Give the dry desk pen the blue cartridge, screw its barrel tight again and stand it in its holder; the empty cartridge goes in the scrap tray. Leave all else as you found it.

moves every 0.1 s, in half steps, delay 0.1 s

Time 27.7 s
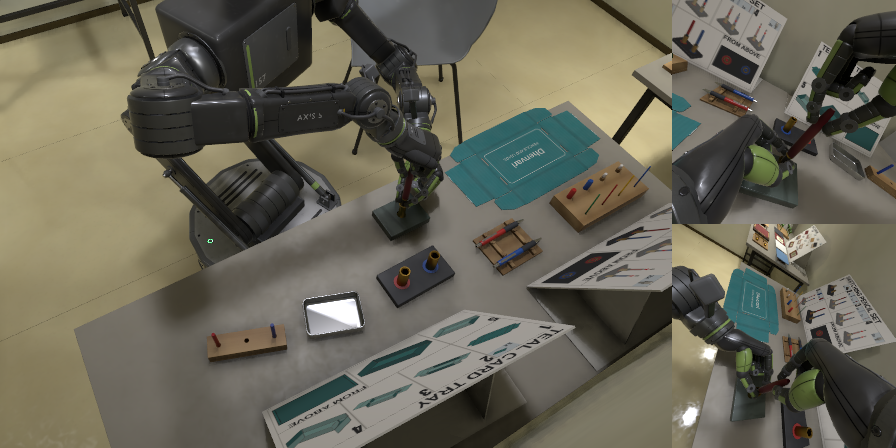C557 R541686401500600500600500507001t516534624i516556625m506544565r490543558l479541552e448622369 L542708401446542427419499559000t515464624i516444625m506455563r490459557l479459551e546722520

hold
hold
Rt501504499i501496499m500500501r500500501l500500501
Rt500496500i500504500m500500502r500499502l500500502
Rt500495500i500505500m500500503r500499503
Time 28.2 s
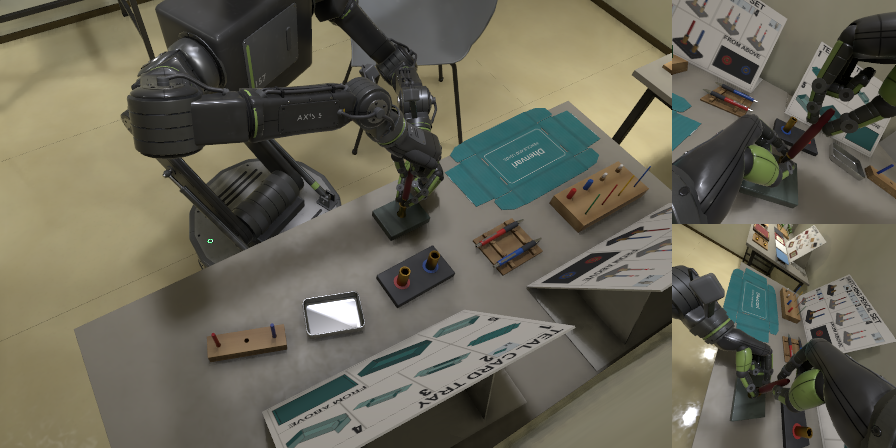C557 R541686401500600500600500507001t516534624i517557626m506544565r490542558l478541553e448622369 L542708401446542427419499559000t515464624i516444625m506455563r490457556l478458551e546722520

Rm500500503l501499502
Rt501498500i499502500m500500503r500500502l501499502
hold
Rt501501500i499498500r500500502
Rt500505499i500495499m500500501l500500501
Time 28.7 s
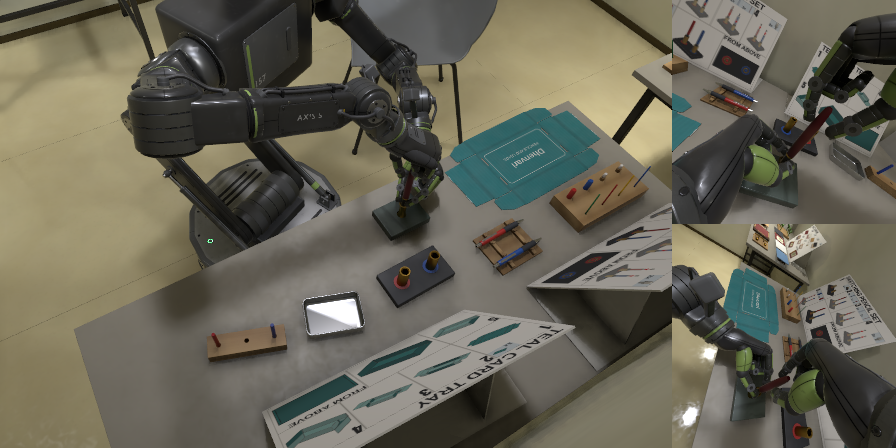C557 R541686401500600500600500507008t516530624i516561626m507544569r490542561l479540556e448622369 L542708401446542427419499559000t515464624i516444625m506455563r490457556l478458551e546722520

Rt500510498i501489498
Rt500513497i502487497m500500501l500500501
Rt498510498i502488497m500500501
Rt498510498r500500501
